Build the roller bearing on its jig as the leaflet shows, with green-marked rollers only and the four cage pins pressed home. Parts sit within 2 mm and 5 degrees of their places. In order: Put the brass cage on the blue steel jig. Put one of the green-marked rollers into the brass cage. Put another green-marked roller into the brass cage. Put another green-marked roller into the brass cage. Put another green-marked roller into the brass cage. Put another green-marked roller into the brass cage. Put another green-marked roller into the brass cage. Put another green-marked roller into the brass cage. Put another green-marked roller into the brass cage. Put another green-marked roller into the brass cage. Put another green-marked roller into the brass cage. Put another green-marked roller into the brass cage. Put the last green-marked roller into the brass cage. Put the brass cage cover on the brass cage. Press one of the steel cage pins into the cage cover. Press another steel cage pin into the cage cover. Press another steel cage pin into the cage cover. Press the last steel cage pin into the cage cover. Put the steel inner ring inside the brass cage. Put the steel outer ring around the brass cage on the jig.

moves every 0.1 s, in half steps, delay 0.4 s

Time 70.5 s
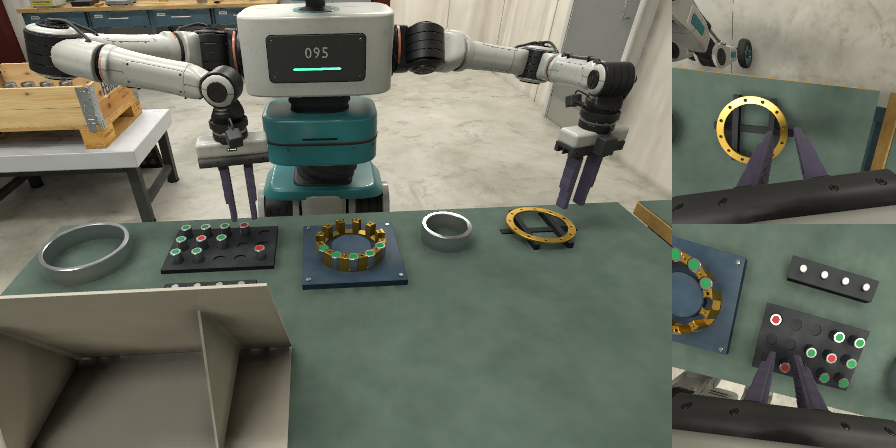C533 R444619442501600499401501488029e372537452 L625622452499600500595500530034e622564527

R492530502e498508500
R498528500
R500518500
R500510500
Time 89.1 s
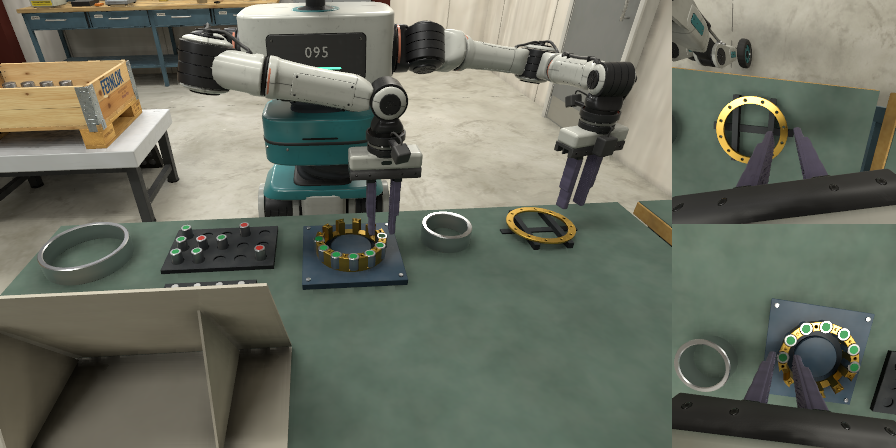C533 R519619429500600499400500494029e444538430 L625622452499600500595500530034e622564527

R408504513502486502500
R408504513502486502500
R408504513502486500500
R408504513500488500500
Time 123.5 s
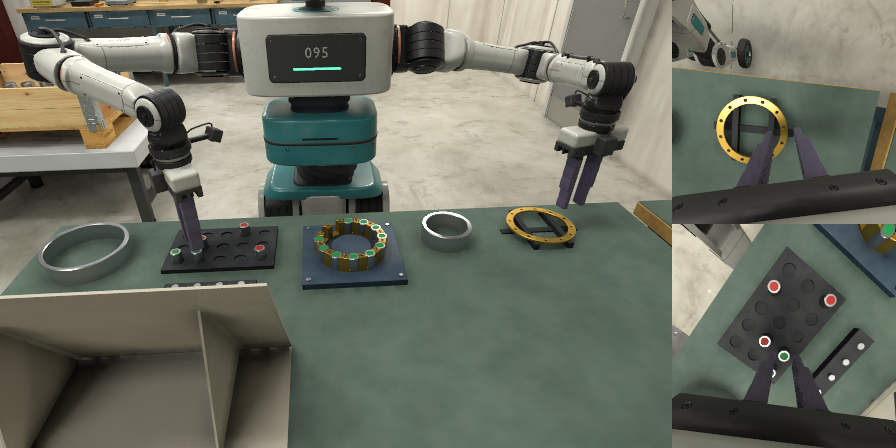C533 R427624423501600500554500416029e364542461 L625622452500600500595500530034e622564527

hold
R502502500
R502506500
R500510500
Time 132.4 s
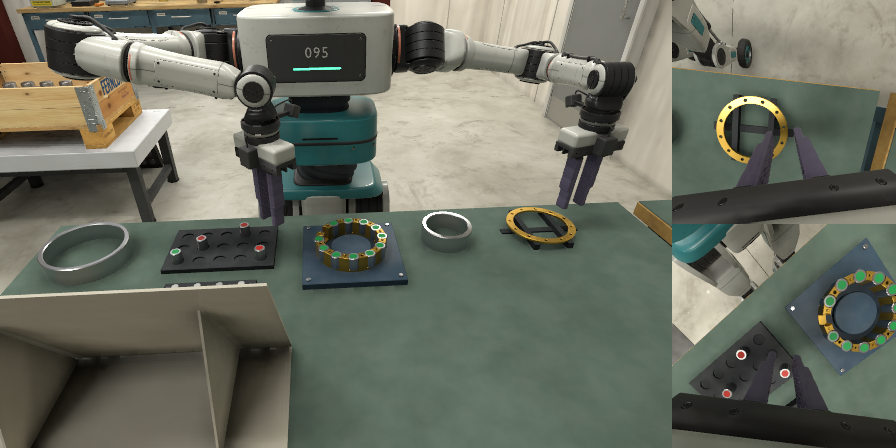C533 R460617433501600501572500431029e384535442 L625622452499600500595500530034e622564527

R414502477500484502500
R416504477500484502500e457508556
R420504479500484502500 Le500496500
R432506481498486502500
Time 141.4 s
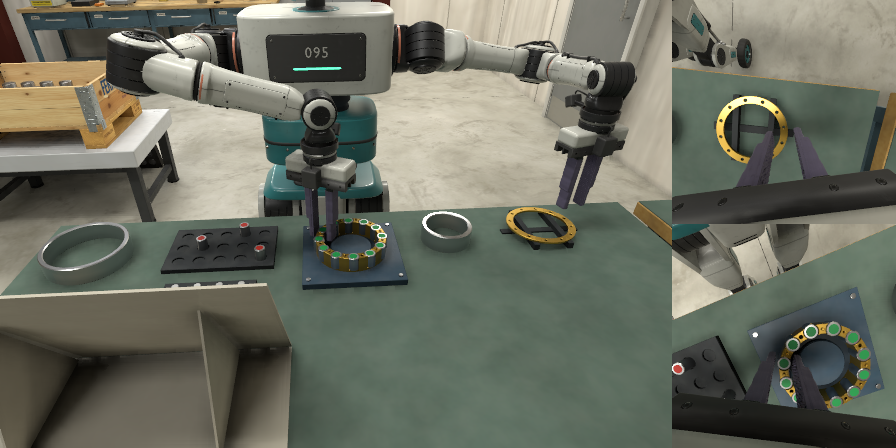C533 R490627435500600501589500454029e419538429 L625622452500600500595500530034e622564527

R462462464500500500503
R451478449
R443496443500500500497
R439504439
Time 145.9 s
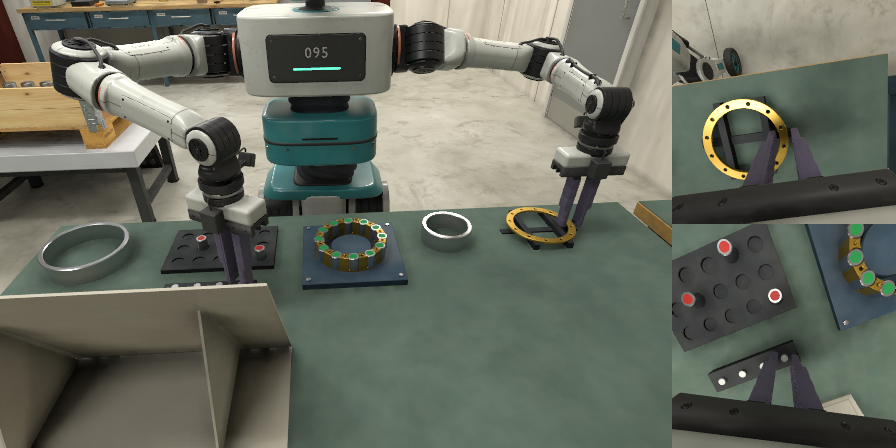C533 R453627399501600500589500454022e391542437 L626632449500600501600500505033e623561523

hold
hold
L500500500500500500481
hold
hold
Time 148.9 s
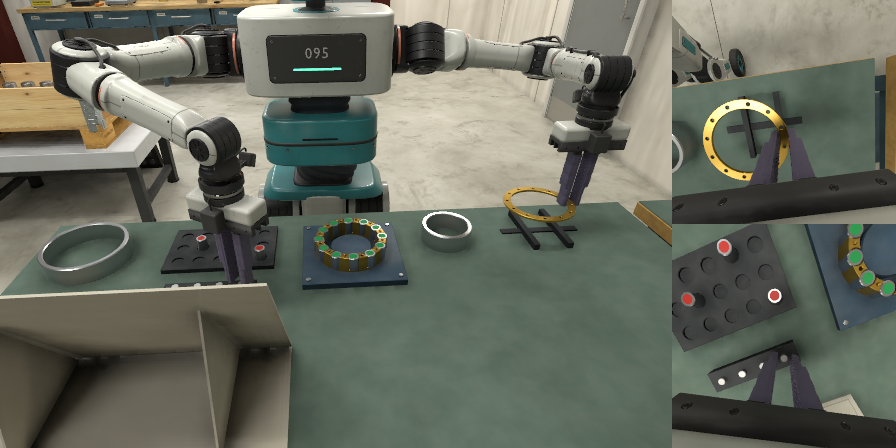C533 R453627399501600500589500454022e391542437 L615616446501600501600499505016e624559520

L424498485500502504500
L424500485
L424500485
L424498485
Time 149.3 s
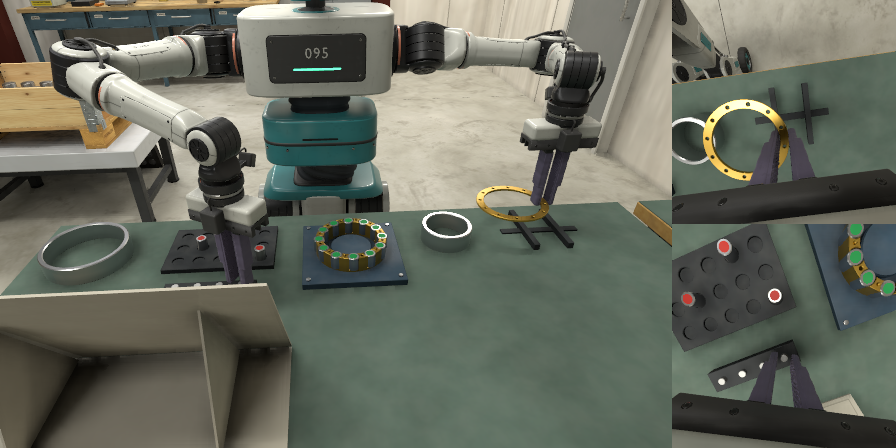C533 R453627399500600500589500454022e391542437 L598615443501600501600499505016e626554513

L424496485e495462438
L424496485
L426498485e485458432
L426500485
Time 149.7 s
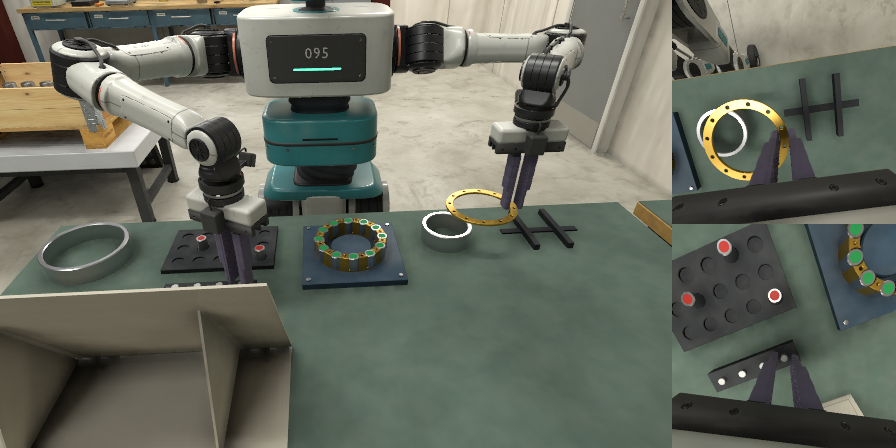C533 R453627399500600500589500454022e391542437 L583615440500600501600500505016e626548501

L424498483e471462428
L424498485
L426494485
L424496487
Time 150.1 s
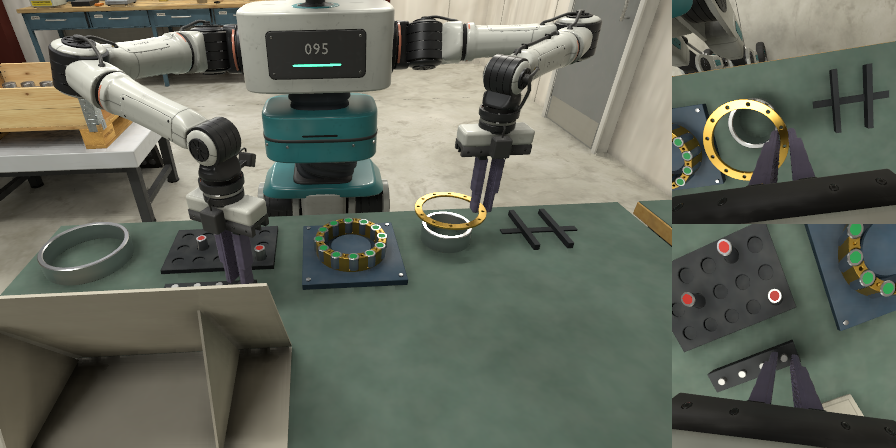C533 R453627399501600500589500454022e391541437 L567615437500600501600500505016e622539485

L424500485
L426500485e447476435
L430498487
L436496487
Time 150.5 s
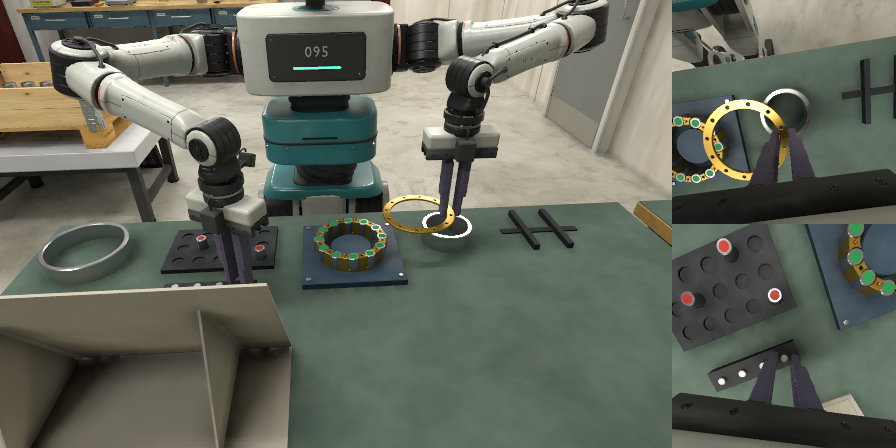C533 R453627399501600500589500454022e391542437 L550615434500600501600500505016e613532468

L446500489
L456504492500502502500
L468508494
L476512496
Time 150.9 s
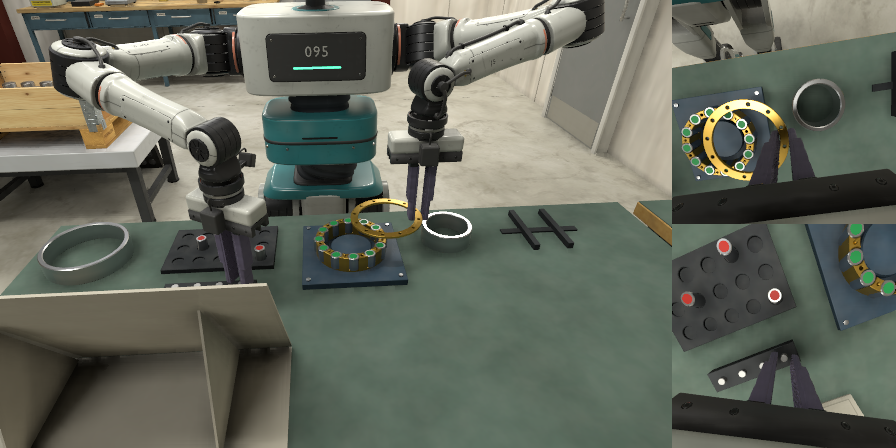C533 R453627399500600500589500454022e391542437 L534615431500600501600500505016e601528455

L480514496
L482514496
L482516496e482502488
L484518496
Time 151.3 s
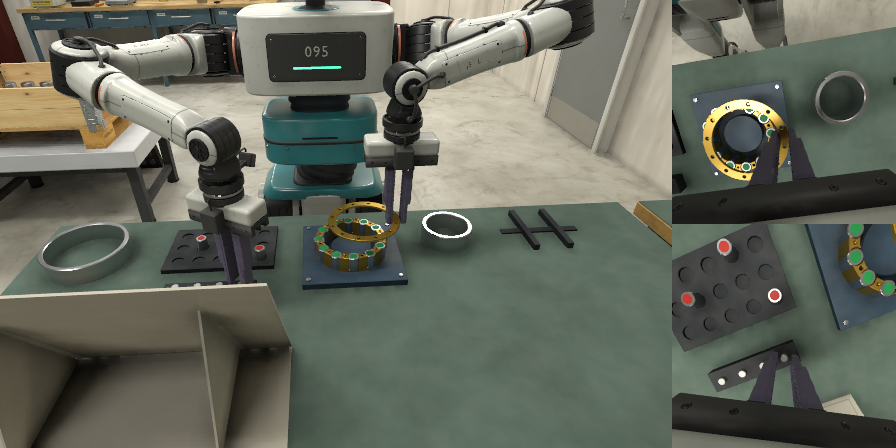C533 R453627399501600500589500454022e391542437 L525617429500600501600500504016e595528449

L488512496
L492508498
L496504500
hold
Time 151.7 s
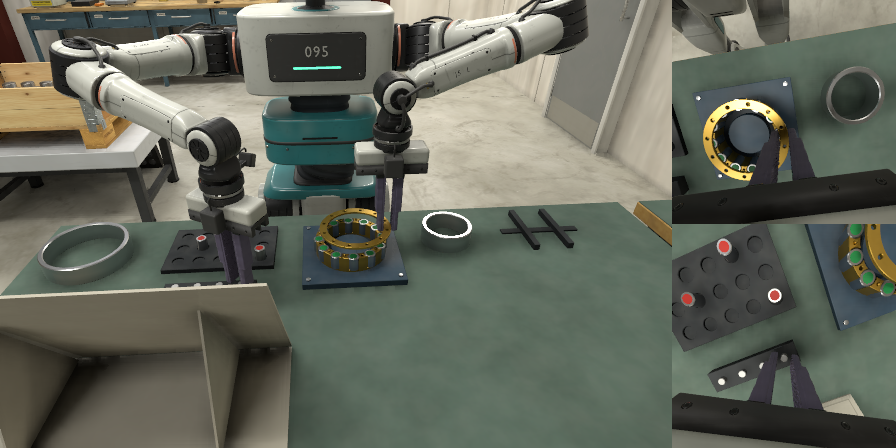C533 R453627399500600500589500454022e391542437 L521621428500600501600500504016e590529445

hold
hold
hold
L500500500
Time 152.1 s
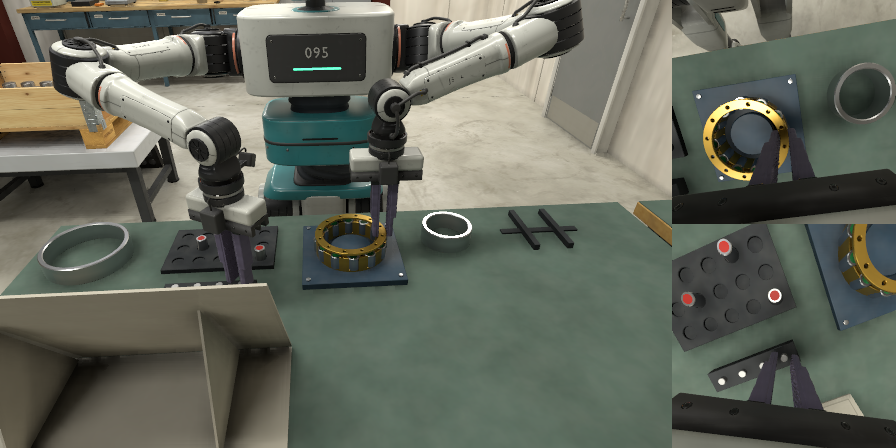C533 R453627399501600500589500454022e391542437 L520622428500600501600500504016e589530444

L500500502
L500502502
L500502500
L500502500
L500502500
L500502500
L500502500
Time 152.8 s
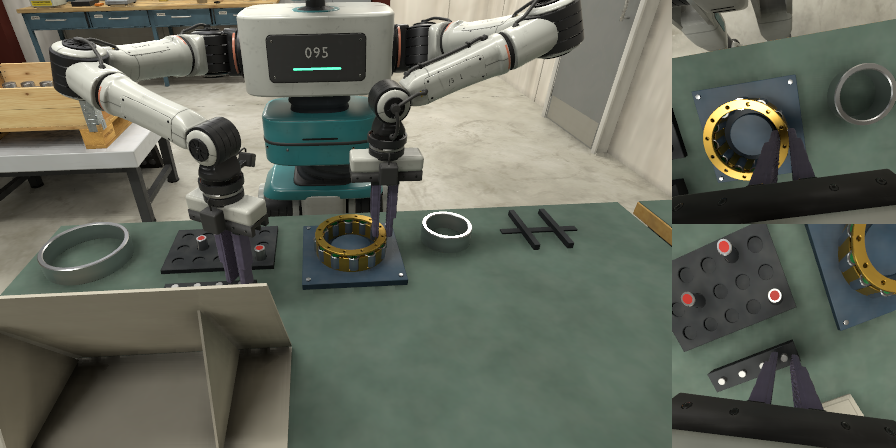C533 R453627399501600500589500454022e391542437 L520623428500600501600500504016e590530444

L500502500
L498502500
hold
hold
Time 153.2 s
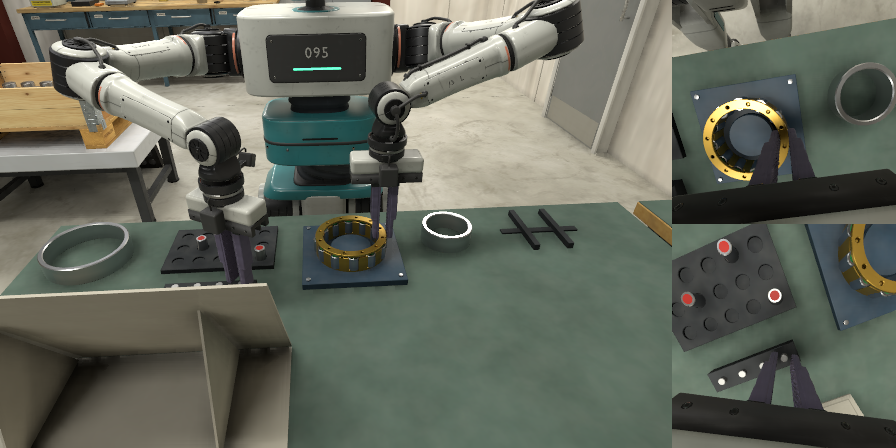C533 R453627399501600500589500454022e391542437 L520624428500600501600500504016e590531444

hold
L500502500500500500514
L500502500500500500508
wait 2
L500500500
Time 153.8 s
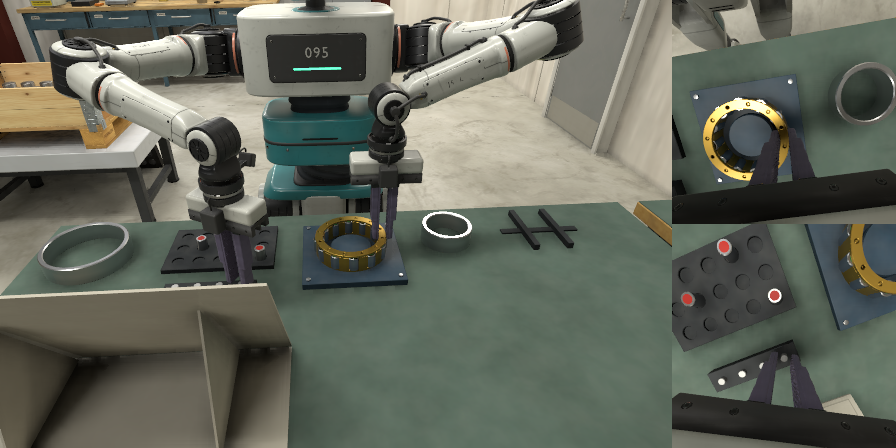C533 R453627399501600500589500454022e391542437 L520624428500600501600500504016e589531444

hold
hold
hold
hold
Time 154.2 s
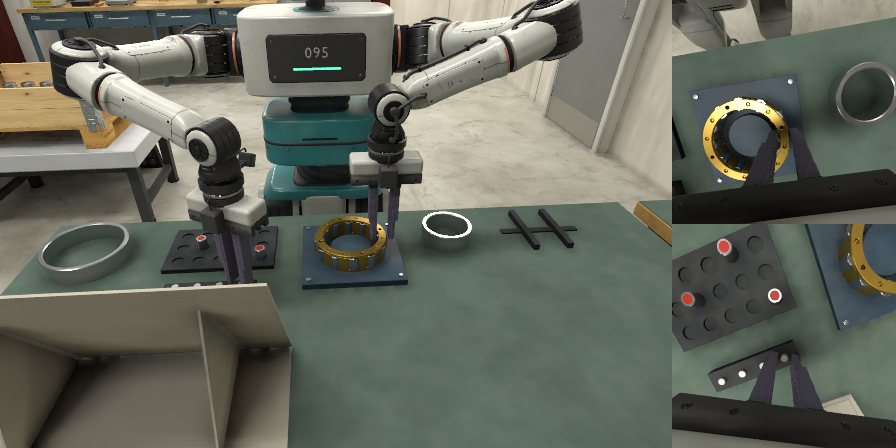C533 R453627399501600500589500454022e391542437 L520624428500600501600500504024e589531444

hold
L500496500
L500488500
L502474500
L502456500
L520454504500504500514
L552466513500510500500e550486543
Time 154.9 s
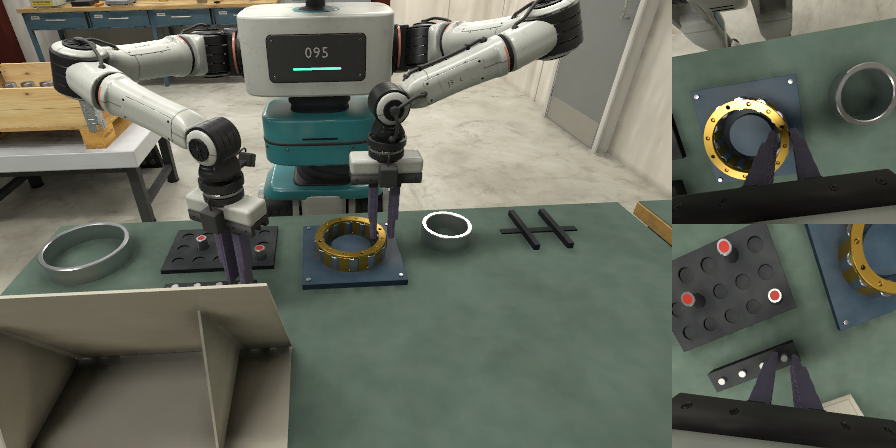C533 R453627399501600500589500454022e391542437 L520623428500600501600500504024e589530444

L574482517500516500528
L584496519500520500500
L586502519500520500537
L586504517500520498500
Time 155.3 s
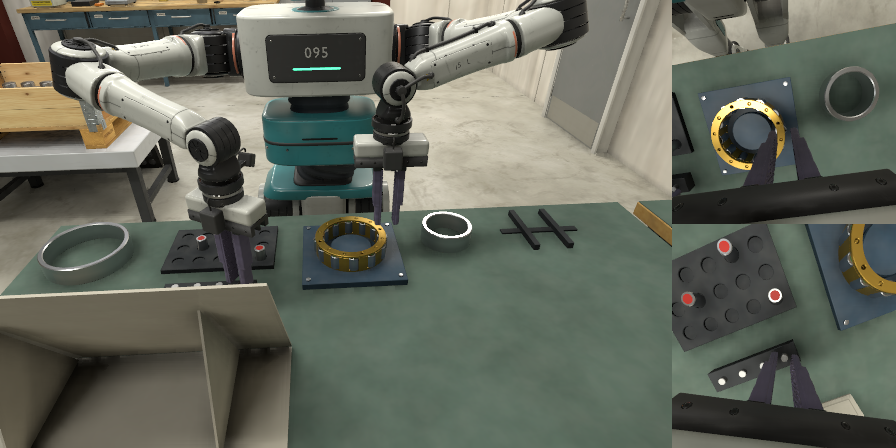C533 R453627399501600500589500454022e391542437 L525614429500600500600500500024e596527450

L586504517502520498515
L586504517502518498500
L588504517500518498514
L588504517500520498500
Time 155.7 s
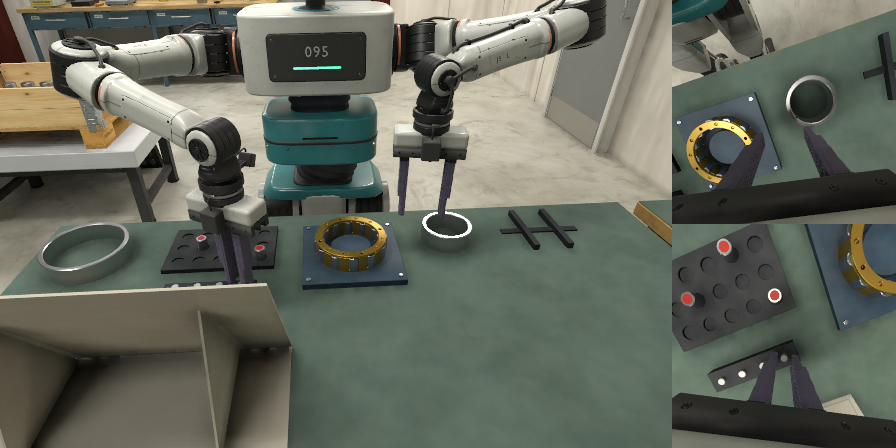C533 R453627399501600500589500454022e391542437 L544614433499600500599501485066e612532466

L588504519500520498514
L586502519500520498500
L578502517500518498509
L566502513500514498500
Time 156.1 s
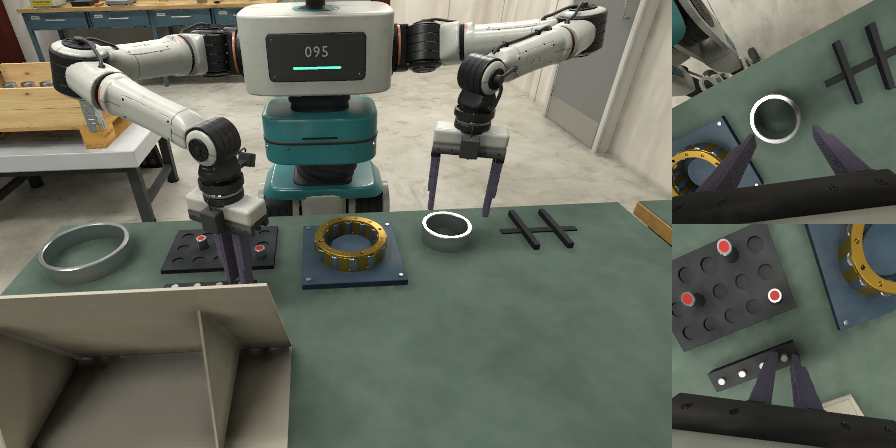C533 R453627399501600500589500454022e391542437 L563615437499600500595501470096e622540485

L548502509500510498503
L530502506500506498500
L516502504500504498500
hold
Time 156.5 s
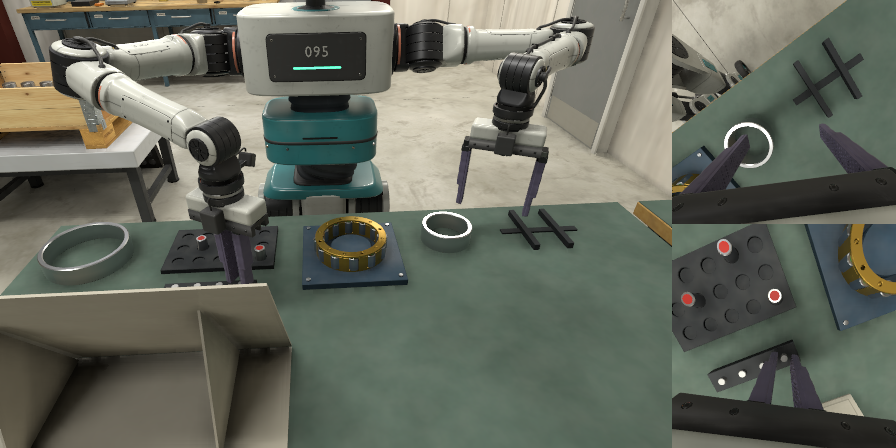C533 R453627399501600500589500454022e391542437 L581615441499600500590501457119e626548502

hold
hold
R500504500 L500500500
R500506500
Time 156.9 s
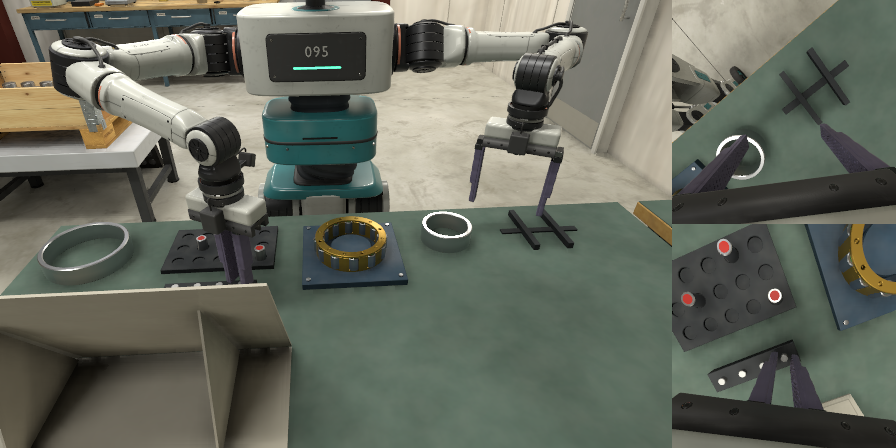C533 R453627399501600500589500454022e391542437 L585616442500600500589500454122e626550505

R500512500
R502514500
R500512500
R500508500
hold
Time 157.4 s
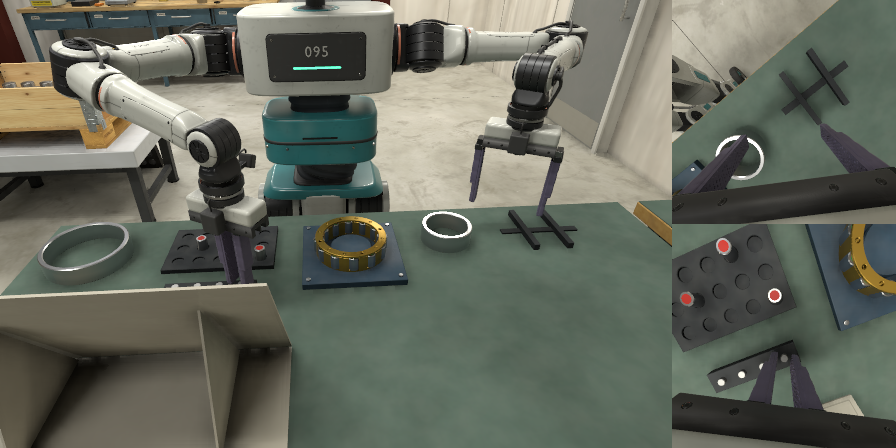C533 R453628399501600500589500454022e391543437 L585616442500600500589500454122e626550505

hold
R500500500500500500478
hold
hold
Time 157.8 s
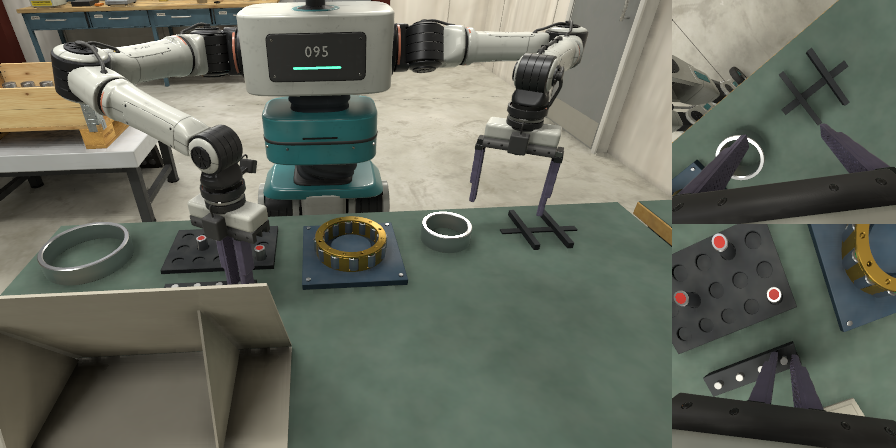C533 R453631399501600500589500454022e391544436 L585616442500600500589500454122e626550505

hold
hold
hold
R500492500
R500482500
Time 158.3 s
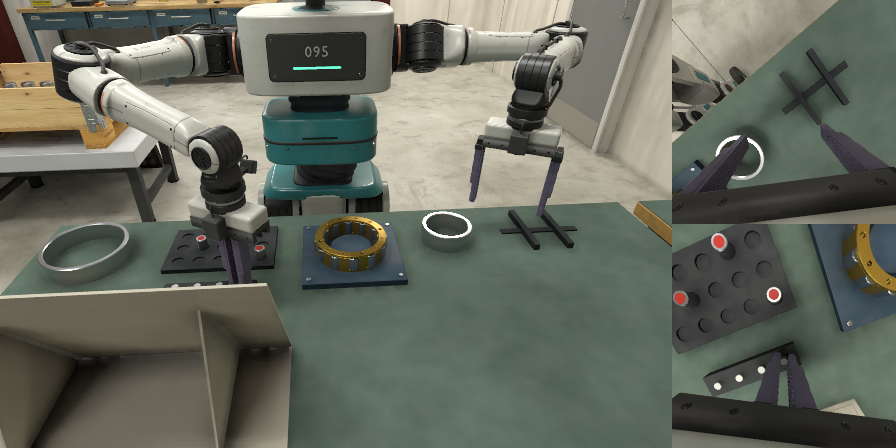C533 R453631399500600500589500454012e391544436 L585616442500600500589500454122e626550505

R500464500
R502450502
R518440510
R536440518
R556460529
